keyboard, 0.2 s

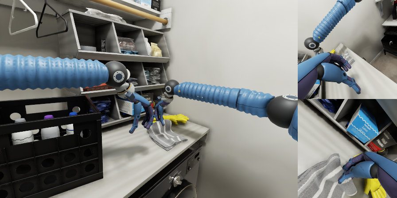R 94 363 856, 12 98 -18, -55 22 81, 6, tips 15 27 144, 23 46 143, 6 50 143, -11 43 138. L -26 259 555, 0 100 0, -78 0 -63, 58, tips 15 -5 144, 23 -78 142, 6 -78 142, -10 -79 138. Camera 432, 1 24 97, 100 -5 0

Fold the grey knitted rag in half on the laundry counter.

R> a11 f19 w9 i1 e1 j1 x6 L> x1
